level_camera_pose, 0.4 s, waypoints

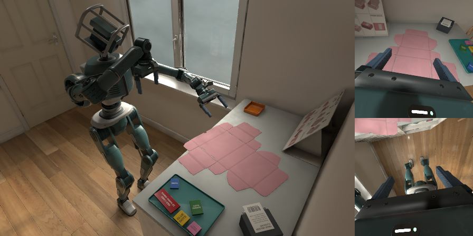R -168 521 1001, 0 100 0, -60 0 -80, 110. L 197 701 1032, 55 48 -68, -81 11 -57, 110. Base. Camera 920, -2 59 81, 100 4 0
R458630500500600500440500420110 L549675508555548432419511443110 B500500500

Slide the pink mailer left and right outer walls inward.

R458631501500600502439502421110 L541690506544570444422499437110
